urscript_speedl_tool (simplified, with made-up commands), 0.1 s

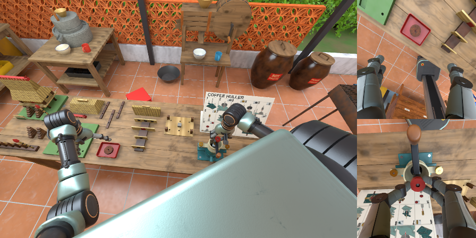R 217 698 318, -3 100 1, -100 -3 9, 21, tips 0 -18 145, 12 20 147, -12 19 146. L -428 669 269, 0 100 0, 90 0 44, 126, tips 0 75 145, 12 -74 147, -12 -74 147. Base. Head -26 57. Camera 1680, 0 84 54, 100 0 0

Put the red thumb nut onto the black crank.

right: speedl(in_tool([0.000, 0.000, 0.000, 0.00, 0.00, 0.00]), a=5)
right: rq_move(240)
right: set_thumb([0.000, -0.098, 0.035])
right: set_index([0.000, 0.087, 0.026])
right: set_middle([0.000, 0.082, 0.026])
left: speedl(in_tool([0.000, 0.000, 0.000, 0.00, 0.00, 0.00]), a=5)
left: rq_move(0)
left: set_thumb([0.000, 0.000, 0.000])
left: set_index([0.000, 0.000, 0.000])
left: set_middle([0.000, 0.000, 0.000])
set_base([0.000, 0.000, 0.00])
set_head([0.00, 0.00])
